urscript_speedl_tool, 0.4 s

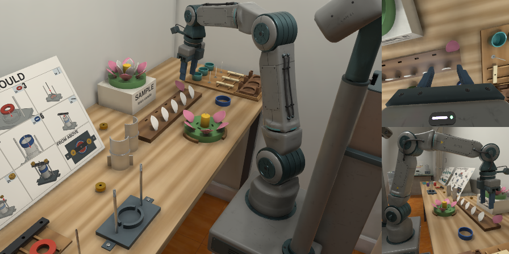R 23 542 1257, -8 100 5, 55 0 84, 57. Camera 649, 3 52 85, 100 -6 0

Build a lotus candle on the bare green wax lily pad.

speedl(in_tool([0.100, 0.058, 0.065, 0.02, -0.02, -0.23]), a=5)
rq_move(123)
